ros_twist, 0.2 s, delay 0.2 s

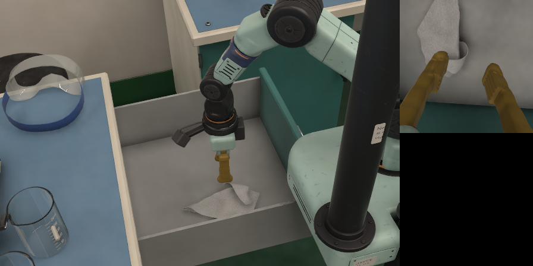R 235 253 86, 0 0 -100, 99 -17 0, 44. Camera -449 408 889, 70 -11 -71, -23 -97 -7

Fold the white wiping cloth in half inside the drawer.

twist: {linear: {x: -0.004, y: -0.011, z: -0.023}, angular: {x: 0.00, y: -0.02, z: -0.03}}
gripper: {position: 0.044}
